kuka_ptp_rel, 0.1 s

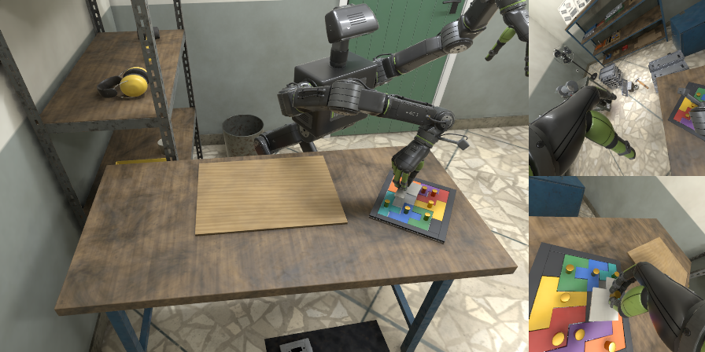R joints 119 8 -119 81 105 -105 151, 498 -106 916, 2 2 -100, 0 -100 -2, 5, tips 16 36 123, 23 56 124, 6 57 125, -10 43 56, -22 42 51. L joints 129 16 -66 47 75 -109 30, 533 151 1264, 0 -1 -100, -100 0 0, 96, tips 15 12 123, 21 -106 124, 4 -106 125, -13 -107 122, -28 -104 102. Torso joints 280. Base. Camera 989 -946 1687, -64 41 -64, 54 84 -1

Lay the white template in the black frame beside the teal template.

R: PTP_REL {A1 -0.03, A2 0.03, A3 0.00, A4 0.15, A5 -0.07, A6 0.07, A7 0.22}
R: GRIP(0.0)
